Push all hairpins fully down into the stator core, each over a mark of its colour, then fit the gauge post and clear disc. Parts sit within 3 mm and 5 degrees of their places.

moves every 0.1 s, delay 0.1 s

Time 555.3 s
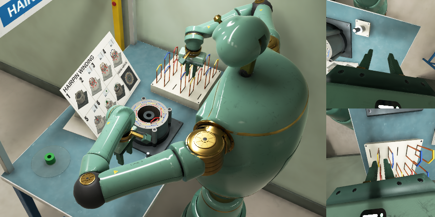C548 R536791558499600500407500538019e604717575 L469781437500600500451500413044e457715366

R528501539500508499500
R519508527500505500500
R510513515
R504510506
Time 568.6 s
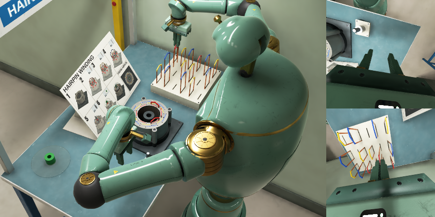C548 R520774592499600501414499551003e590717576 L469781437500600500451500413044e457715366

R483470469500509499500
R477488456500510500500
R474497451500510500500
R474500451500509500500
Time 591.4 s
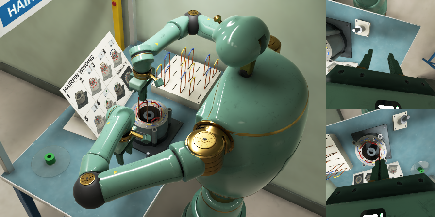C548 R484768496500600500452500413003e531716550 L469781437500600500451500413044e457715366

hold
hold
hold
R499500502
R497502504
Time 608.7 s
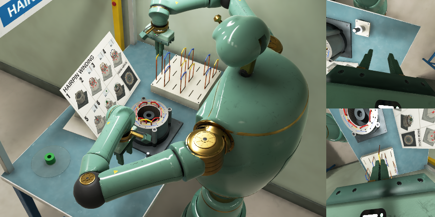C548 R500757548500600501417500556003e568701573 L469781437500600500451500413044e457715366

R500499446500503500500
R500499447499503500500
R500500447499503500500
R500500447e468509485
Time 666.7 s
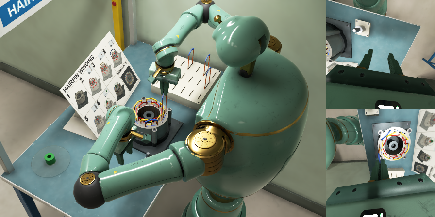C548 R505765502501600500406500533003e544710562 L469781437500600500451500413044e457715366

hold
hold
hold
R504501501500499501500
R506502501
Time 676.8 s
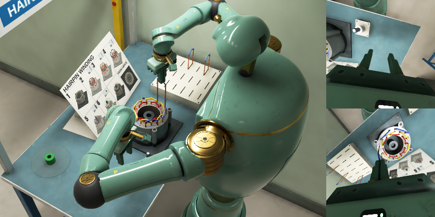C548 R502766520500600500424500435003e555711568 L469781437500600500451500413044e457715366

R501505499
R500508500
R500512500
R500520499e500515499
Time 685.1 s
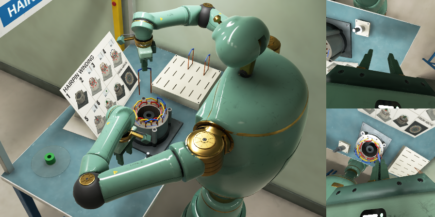C548 R485756525500600500480500598003e544716562 L469781437500600500451500413044e457715366

R501521500
R501512499500500500500
hold
hold
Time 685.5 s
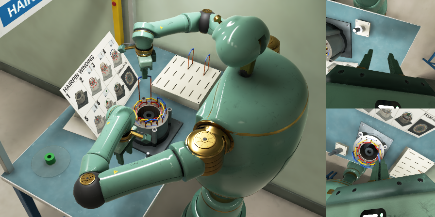C548 R485765525500600500481500598003e545722562 L469781437500600500451500413044e457715366

hold
hold
R502501503
R504502505
R504502503
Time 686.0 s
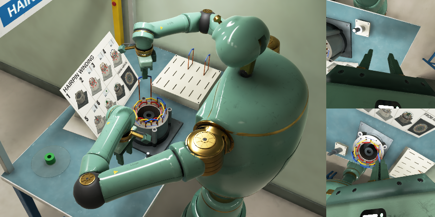C548 R485766526500600500481500598003e546722562 L469781437500600500451500413044e457715366

R502503501
R500504500
R500505500
R500508500
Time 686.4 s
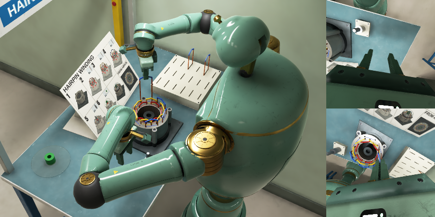C548 R486767526500600500481500598003e547723562 L469781437500600500451500413044e457715366

R501512500
R501520500
R500527500
R500533500
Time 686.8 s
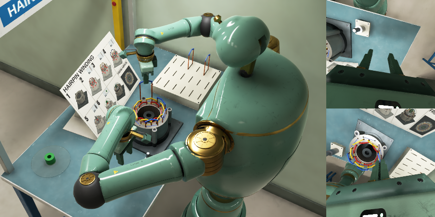C548 R486775526500600500481500598003e548726562 L469781437500600500451500413044e457715366

R500537500e503516496
R501536500e503512497
R501530500
R501523500
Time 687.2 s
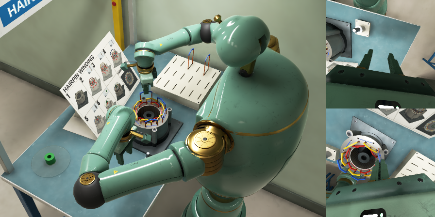C548 R486790526500600500481500598003e549733560 L469781437500600500451500413044e457715366

R500514500500500500516
R500507500
hold
hold
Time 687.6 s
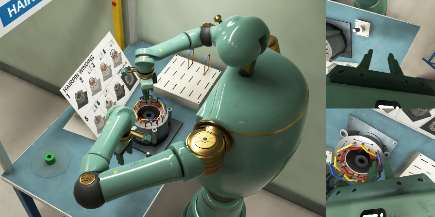C548 R486796526500600500481500598019e549737559 L469781437500600500451500413044e457715366

hold
hold
R501487500
R504476503500498500500
R517478516500495500500
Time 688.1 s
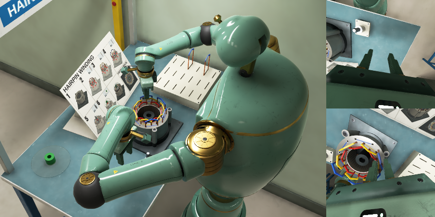C548 R486792526500600500481500598019e549736560 L469781437500600500451500413044e457715366

R531488529500491500500
R538496535500488500500
R540500537500485500500
R540501536500485499500
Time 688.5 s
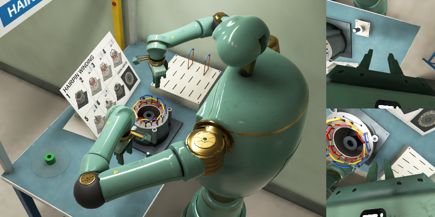C548 R499788539499600500466500594019e562730568 L469781437500600500451500413044e457715366

R540501535500485499500
R540501537500485499500
R541501537500485499500
R540501537500485500500
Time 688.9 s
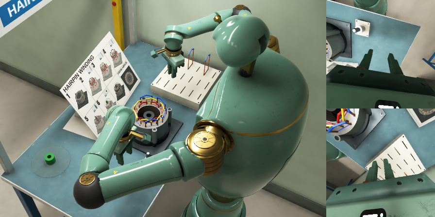C548 R516788555500600500445500584019e582725574 L469781437500600500451500413044e457715366

R540501537500485500500
R540501537500485499500
R540501536500485499500
R540501537500485500500
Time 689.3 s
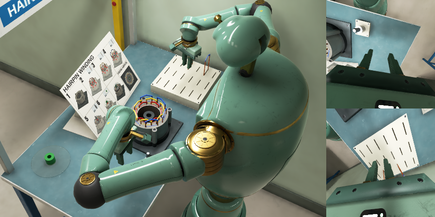C548 R533789571500600500428500569019e602719575 L469781437500600500451500413044e457715366

R540501537500485500500
R539501536500487499500
R538501534500489499500
R530501527500493500500
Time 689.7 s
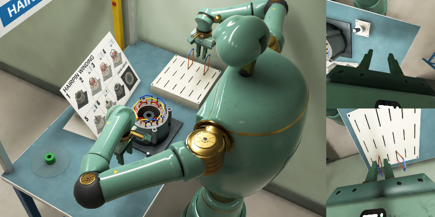C548 R551789588500600500415500552019e616713572 L469781437500600500451500413044e457715366

R521500519
R511500510
hold
hold
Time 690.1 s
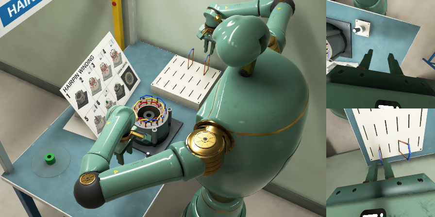C548 R558790595500600500413500549019e622711570 L469781437500600500451500413044e457715366

R500499499
R500500500
R500506501
R500512500
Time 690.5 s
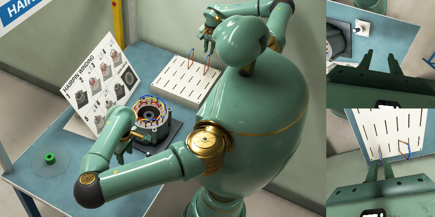C548 R558790595500600500413500549019e622711570 L469781437500600500451500413044e457715366

R500515500
R500514500
R500509500
R500504500
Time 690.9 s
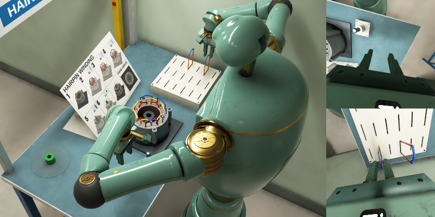C548 R558796595500600500413500549019e620713570 L469781437500600500451500413044e457715366

hold
hold
R500500500500500500482
hold
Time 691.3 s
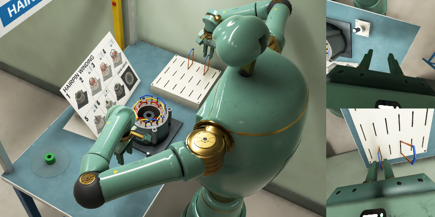C548 R558797595500600500413500549019e619713570 L469781437500600500451500413044e457715366

hold
hold
R500497500
R500488499
R500476499
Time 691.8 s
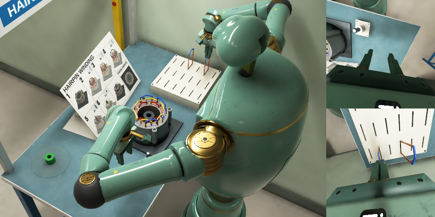C548 R558797595500600500413500549003e619713570 L469781437500600500451500413044e457715366

R501462500
R501452500
R500447499500499500500
R499445499
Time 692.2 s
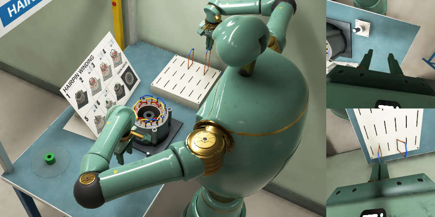C548 R558781595500600500413499549003e623709569 L469781437500600500451500413044e457715366

R496447496
R490451490499498499500
R478467478
R466483468500498500500
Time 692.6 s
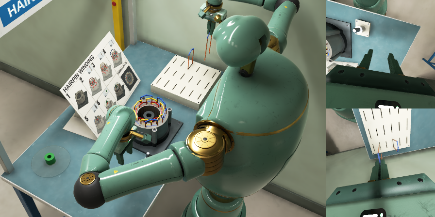C548 R556759593500600500412500547003e624707569 L470781437500600500451500413044e457715366

R460493464500497500500
R460496463
R460498462500498500500e462507511
R461499462500498500500e458506509
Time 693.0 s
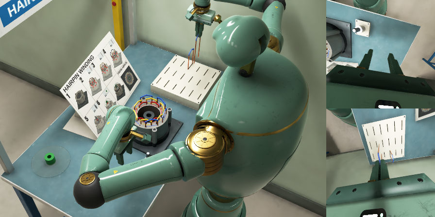C548 R540754578500600500410500544003e611711573 L469781437500600500451500413044e457715366

R461498463500498501500e458506507
R460499462499497501500
R460498463499497500500
R461498463500498500500
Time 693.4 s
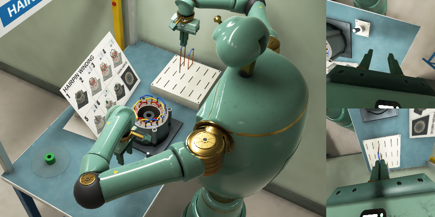C548 R523754561500600500409500541003e592713576 L469781437500600500451500413044e457715366

R461498463500498501500
R461498462500498501500
R461499463500498501500
R460499463500498501500e450503482
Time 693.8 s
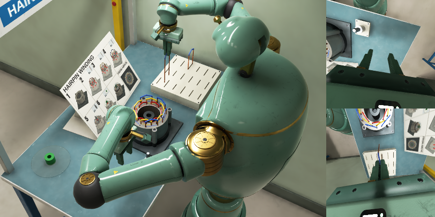C548 R506753545501600500408500538003e569714574 L469781437500600500451500413044e457715366

R460498462500497500500e451503478
R461498462e454496476
R462499463500498501500e459491475
R461499464500498502500e461494472
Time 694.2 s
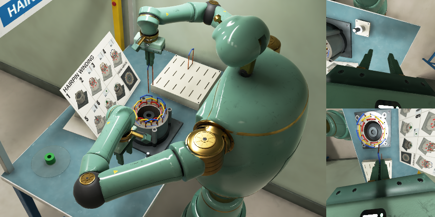C548 R488753528501600500406501535003e548714564 L469781437500600500451500413044e457715366

R467501470500498501500
R475507477
R485517487
R494526495
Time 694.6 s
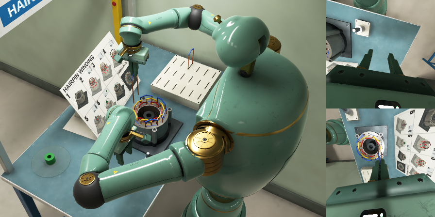C548 R474754515501600501405501533003e533712552 L469781437500600500451500413044e457715366

R499527500
R501523501
R501513501
hold
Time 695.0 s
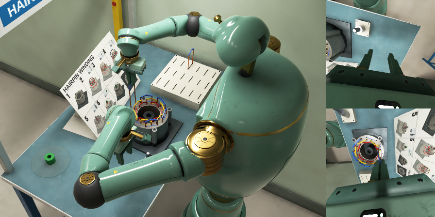C548 R472765513501600500406500533003e532719551 L469781437500600500451500413044e457715366

hold
hold
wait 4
R501501503
R501502505
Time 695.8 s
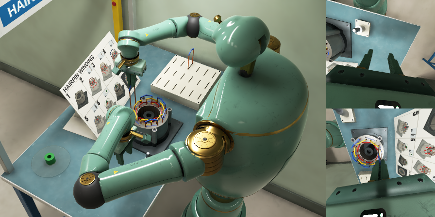C548 R472766513500600500406500533003e533719551 L469781437500600500451500413044e457715366

R500502504
R500502501
R500503500
R500504500
